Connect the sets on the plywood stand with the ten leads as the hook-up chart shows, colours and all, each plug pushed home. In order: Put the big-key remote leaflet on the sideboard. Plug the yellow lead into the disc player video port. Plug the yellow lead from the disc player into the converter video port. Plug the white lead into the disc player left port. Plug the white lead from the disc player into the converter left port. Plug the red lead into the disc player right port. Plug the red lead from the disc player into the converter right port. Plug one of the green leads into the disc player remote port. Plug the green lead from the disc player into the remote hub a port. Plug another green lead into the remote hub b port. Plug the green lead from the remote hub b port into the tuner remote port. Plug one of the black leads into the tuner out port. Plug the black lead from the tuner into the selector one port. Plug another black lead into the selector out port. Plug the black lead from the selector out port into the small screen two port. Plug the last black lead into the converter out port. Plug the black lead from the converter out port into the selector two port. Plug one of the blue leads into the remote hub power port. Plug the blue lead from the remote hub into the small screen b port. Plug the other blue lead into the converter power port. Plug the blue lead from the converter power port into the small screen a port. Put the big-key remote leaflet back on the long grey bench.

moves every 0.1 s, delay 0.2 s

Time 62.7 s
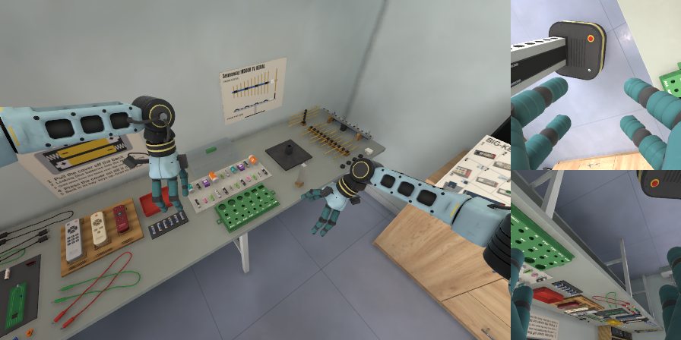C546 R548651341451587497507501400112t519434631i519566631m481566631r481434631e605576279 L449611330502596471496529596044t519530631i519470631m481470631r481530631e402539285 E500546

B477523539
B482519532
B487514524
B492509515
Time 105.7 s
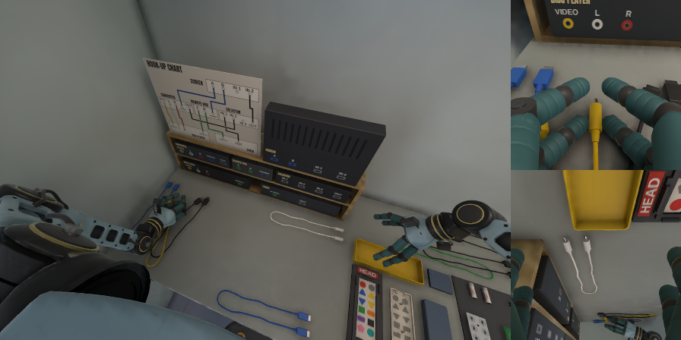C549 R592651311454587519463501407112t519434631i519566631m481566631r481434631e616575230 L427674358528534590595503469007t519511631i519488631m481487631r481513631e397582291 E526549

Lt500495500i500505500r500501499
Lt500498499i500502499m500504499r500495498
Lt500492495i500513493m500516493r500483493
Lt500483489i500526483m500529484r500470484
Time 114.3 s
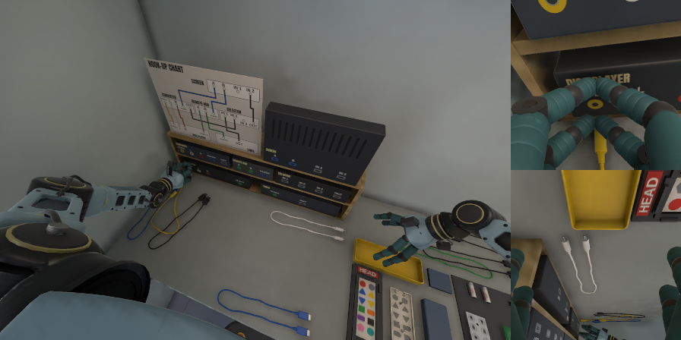C549 R593651311454587519463501407112t519434631i519566631m481566631r481434631e616576232 L427667394528535589592517465000t519506631i519494631m481493632r481506631e406585301 E526549

Lt500474483i500537471m500536471r500464471
Lm500536472r500465472
hold
L502499500t500479487i500532477m500531478r500470478
L501499499499500498500t500490494i500517490m500517490r500484490
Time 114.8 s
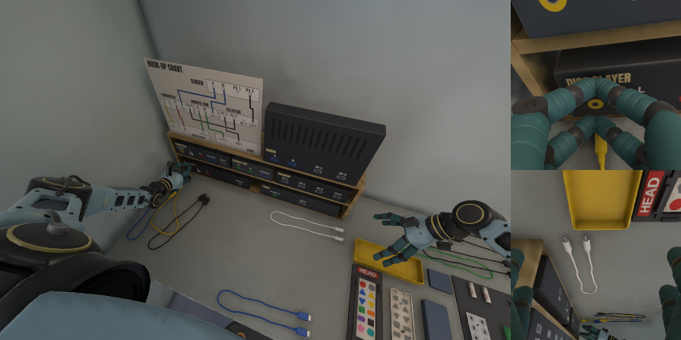C549 R592651311454587519463501407112t519434631i519566631m481566631r481434631e616575231 L427667394528535589592517465000t519504630i519495631m481495631r481504630e406585300 E526549

L501499497499500497500t500504500i500498499m500498499r500503499
L499499495499500495500t500504501i500497500m500497500r500504500
L498498493499500494500t500509501i500492501m500492501r500509501
L497498491499500494500t500504501i500496501m500496501r500504501
L497498491499500493500t500507500i500492500m500492500r500508500
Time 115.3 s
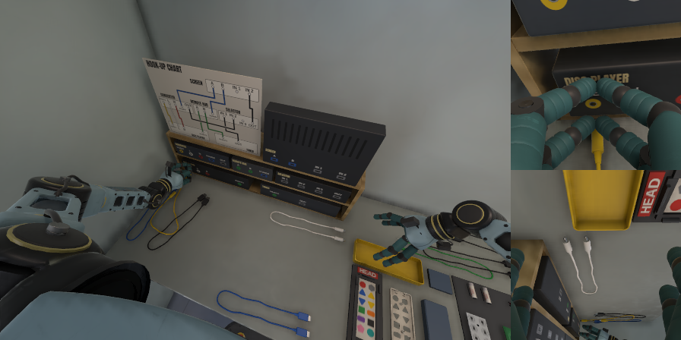C549 R592651310454587519463501407112t519434631i519566631m481566631r481434631e616575230 L427667393529535589593513465000t519508631i519492631m481492630r481508630e405585299 E526549

L498499491500500493500t500502500i500497500m500497500r500503500
L498499492500500494500t500505500i500494500m500494500r500506500
L498500493500499495500
Lm500497500
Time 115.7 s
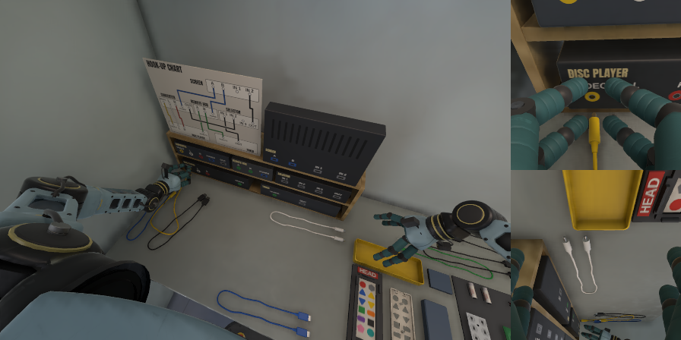C549 R592651311454587519463501407112t519434631i519566631m481566631r481434631e616575230 L427667390531534589593506465013t519515631i519486631m481485631r481514631e404584299 E526549

L499499496
hold
hold
hold
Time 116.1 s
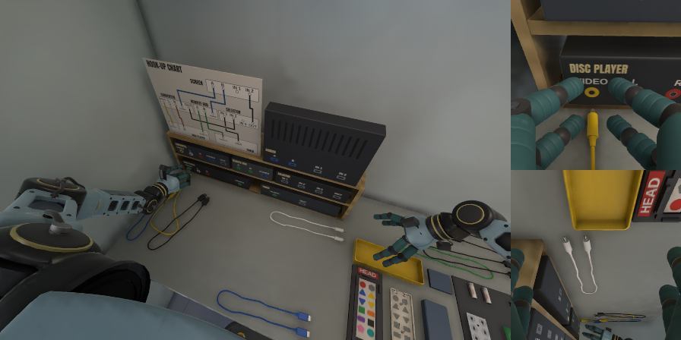C549 R592651310454587519463501407112t519434631i519566631m481566631r481434631e616575230 L426667389532533589594503465019t519518631i519482631m481482631r481518631e404584298 E526549

hold
L500500499
L500501500
L500502501
L500504502
L500505502501499499500
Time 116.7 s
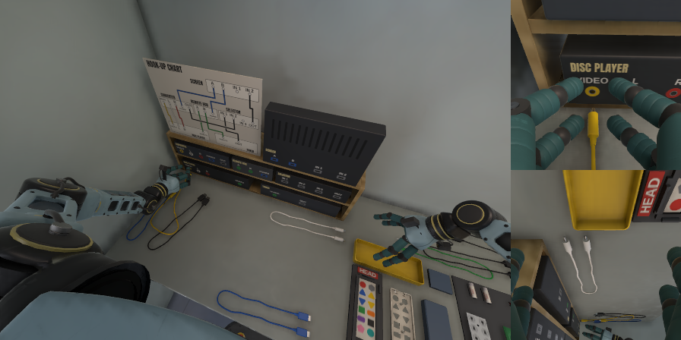C549 R592651311454587519463501407112t519434631i519566631m481566631r481434631e616575230 L426667389532533589594503465020t519518631i519482631m481482631r481518631e404584298 E526549

L500506502
L499506502
L500507502501499500500
L500507502
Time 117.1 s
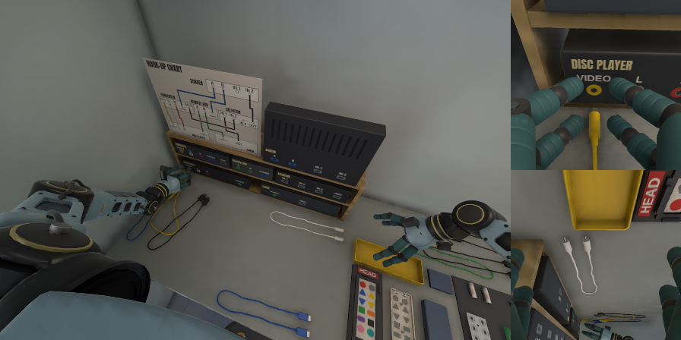C549 R592651310454587519463501407112t519434631i519566631m481566631r481434631e616575230 L426669390532532589594502466020t519518631i519482631m481482631r481518631e406587299 E526549

L501507501
L500506500
L500506500
L500506499
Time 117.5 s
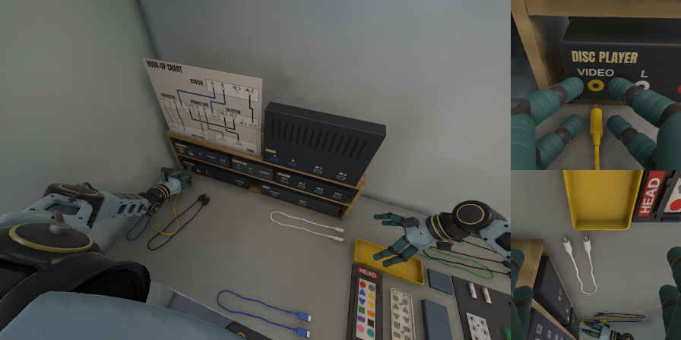C549 R592651310454587519463501407112t519434631i519566631m481566631r481434631e616575230 L426672391531531590594503466020t519518631i519482631m481482631r481518631e409590299 E526549

L500505499
L500504498
hold
hold
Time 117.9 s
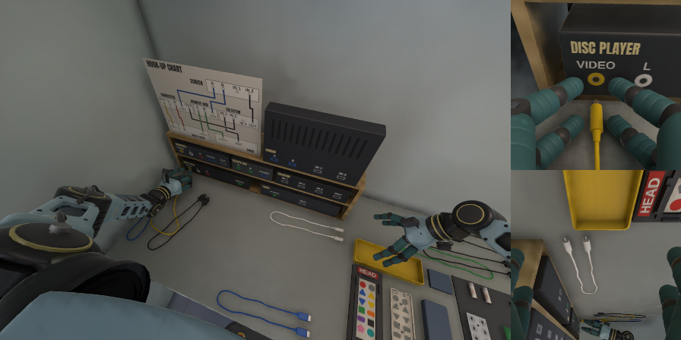C549 R592651310454587519463501407112t519434631i519566631m481566631r481434631e616575230 L426674391531531590594502467020t519518631i519482631m481482631r481518631e412592299 E526549

hold
L500499499
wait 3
L500500499
L500501499
L500502499
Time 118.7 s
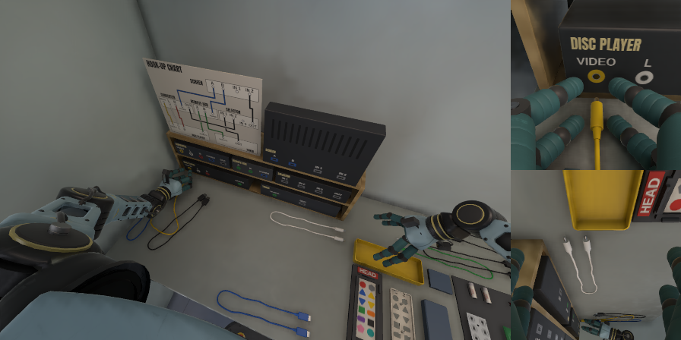C549 R592651310454587519463501407112t519434631i519566631m481566631r481434631e616575230 L426674391531531590594503467020t519518631i519482631m481482631r481518631e412593299 E526549

L500502499t500495500i500506500m500505500r500495500
hold
L500502499500500500500t500495500i500506500m500505500
Lt500495500i500506500m500506500r500494500
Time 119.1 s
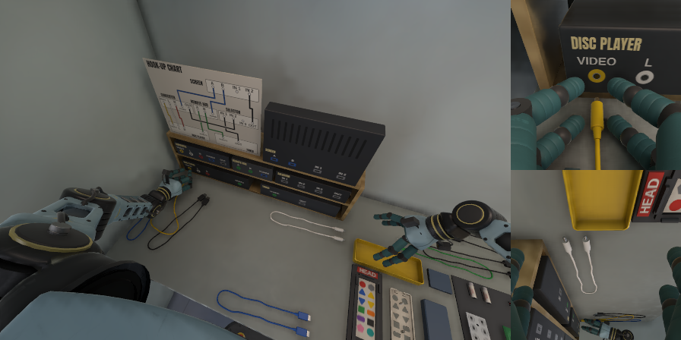C549 R592651311454587519463501407112t519434631i519566631m481566631r481434631e616575231 L425675391531531590594503467013t519514631i519486631m481483632r481517631e413594300 E526549

Lt500495500i500506500m500507500r500494500
Lt500495500i500506500m500507499r500493499
Lt500495500i500505500m500508499r500492499
Lt500496500m500508499r500492499
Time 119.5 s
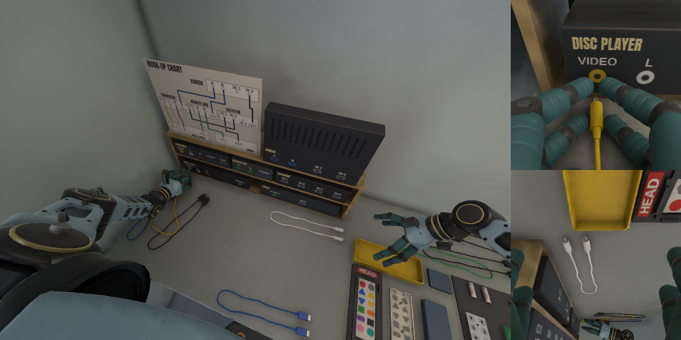C549 R592651311454587519463501407112t519434631i519566631m481566631r481434631e616576231 L425675391531531590594503467002t519509631i519491631m481486632r481514632e413594300 E526549

Lt500497499i500505498m500507497r500494498
Lt500490494i500516491m500519490r500483491
Lt500482489i500529481m500532481r500470481
Lt500476483i500536471m500540471r500461471
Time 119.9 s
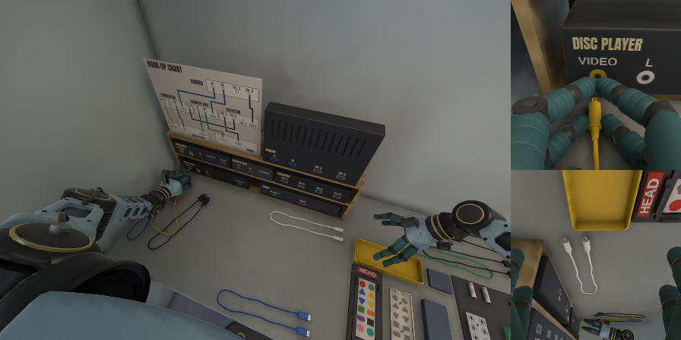C549 R592651311454587519463501407112t519434631i519566631m481566631r481434631e616576231 L425675392531531590594503467000t519506631i519494632m481487633r481512632e413594300 E526549

Lt500477484r500462472
hold
Lt500478486
L500499499500500500500
L500499498
L500497496
